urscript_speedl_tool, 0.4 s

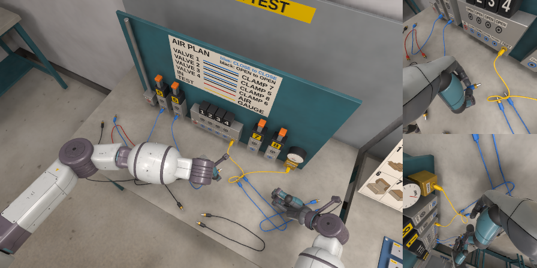R 254 1019 275, -75 4 66, 4 100 -1, 9, tips 24 37 133, 26 79 136, 9 55 93. L 28 1070 368, 44 89 -14, 52 -38 -76, 0, tips 25 -44 133, 27 -71 136, 9 -56 79. Base. Camera 1949, -3 88 47, 100 3 0

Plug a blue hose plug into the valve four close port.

speedl(in_tool([0.000, 0.000, 0.000, 0.00, 0.00, 0.00]), a=5) # right
rq_move(236) # right
set_thumb([0.000, 0.000, 0.000]) # right
set_index([0.000, 0.000, 0.000]) # right
set_middle([0.000, 0.000, 0.000]) # right
speedl(in_tool([0.049, -0.074, -0.016, -0.18, 0.16, -0.57]), a=5) # left
rq_move(254) # left
set_thumb([0.000, -0.006, -0.001]) # left
set_index([0.000, 0.004, -0.002]) # left
set_middle([0.000, 0.000, 0.000]) # left
set_base([0.000, 0.000, 0.000])
